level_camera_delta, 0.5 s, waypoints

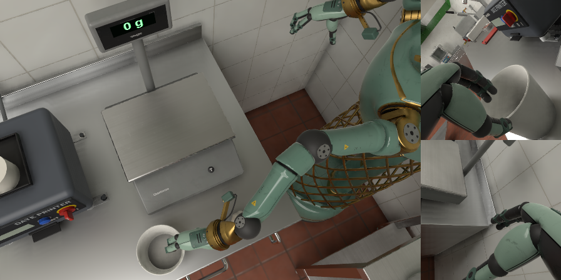R 261 683 536, 0 100 0, -94 0 35, 81, tips 13 -10 103, 18 89 104, 3 90 105. L -52 862 63, -27 96 -7, 93 27 25, 37, tips 12 -14 104, 18 -65 105, 4 -62 105. Camera 990, 2 93 36, 100 -2 0

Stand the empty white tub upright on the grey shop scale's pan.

R500500500500500500500 L497551499500500500491t501497500i500505500m499501500
